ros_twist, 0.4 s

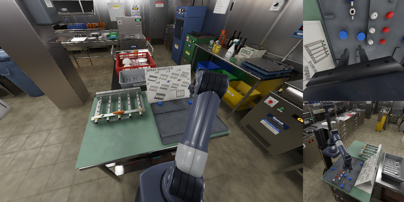R 540 -320 99, 0 1 -100, -97 -25 0, 30. Base. Camera 22 134 657, 70 -16 -69, -22 -98 0

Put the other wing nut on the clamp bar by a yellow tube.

twist: {linear: {x: -0.004, y: -0.217, z: -0.029}, angular: {x: -0.01, y: 0.00, z: -0.54}}
gripper: {position: 0.030}
cmd_vel: {linear: {x: 0.000, y: 0.000}, angular: {z: 0.000}}
